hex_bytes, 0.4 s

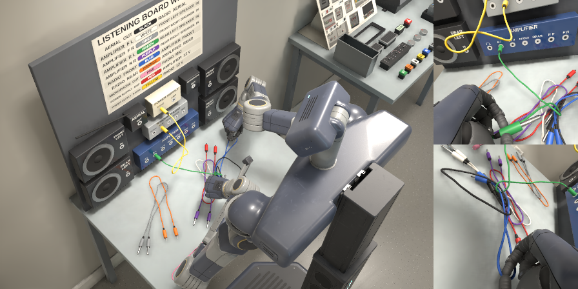R 105 1543 1245, 0 100 0, -70 0 -71, 0, tips 18 39 107, 19 51 108, 7 45 63, -11 43 56, -22 42 51. L 39 1447 939, 13 92 36, 94 0 -35, 1, tips 17 -35 106, 19 -56 108, 7 -45 63, -10 -43 56, -22 -42 51. Base. Camera 1571, 2 79 62, 100 -2 0

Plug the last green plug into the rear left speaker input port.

7F980E7FB800800800FFF800800800800800800800800800800800800800800800800800800800800800FFF800800800800800800800800800800800800800800800800800800
